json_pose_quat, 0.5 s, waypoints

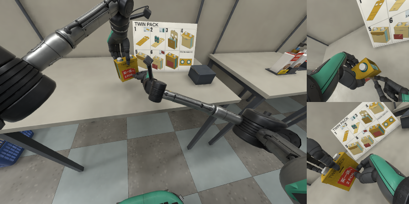R 664 -28 87, 63 70 -32, 72 -69 -8, 0, tips 17 45 123, 19 55 124, 7 45 62, -10 43 56, -22 42 51. L 699 10 154, -13 -5 -99, -93 -35 14, 45, tips 16 -15 124, 21 -75 125, 4 -74 125, -12 -74 122, -27 -71 109. Base. Head -12 32. Camera 193 -18 374, 68 -17 -72, -19 -98 5
{"right": {"position": [0.664, -0.028, 0.087], "rotation": [0.258, -0.756, -0.300, -0.522], "gripper": 0.000, "thumb": [0.017, 0.045, 0.123], "index": [0.019, 0.055, 0.124], "middle": [0.007, 0.045, 0.062], "ring": [-0.010, 0.043, 0.056], "little": [-0.022, 0.042, 0.051]}, "left": {"position": [0.699, 0.010, 0.154], "rotation": [0.058, 0.822, -0.566, -0.038], "gripper": 0.045, "thumb": [0.016, -0.015, 0.124], "index": [0.021, -0.075, 0.125], "middle": [0.004, -0.074, 0.125], "ring": [-0.012, -0.074, 0.122], "little": [-0.027, -0.071, 0.109]}, "base": [0.000, 0.000, 0.000], "head": [-0.201, 0.559]}

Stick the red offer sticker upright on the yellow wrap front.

{"right": {"position": [0.666, -0.028, 0.087], "rotation": [0.259, -0.755, -0.301, -0.522], "thumb": [0.019, 0.060, 0.116], "index": [0.019, 0.040, 0.118], "middle": [0.007, 0.044, 0.064], "little": [-0.021, 0.041, 0.051]}, "left": {"position": [0.698, 0.011, 0.155], "rotation": [0.056, 0.819, -0.569, -0.041], "gripper": 0.030, "thumb": [0.015, -0.036, 0.120], "index": [0.021, -0.065, 0.123], "middle": [0.005, -0.066, 0.122], "ring": [-0.011, -0.071, 0.121], "little": [-0.028, -0.071, 0.109]}, "base": [-0.001, 0.000, 0.000]}
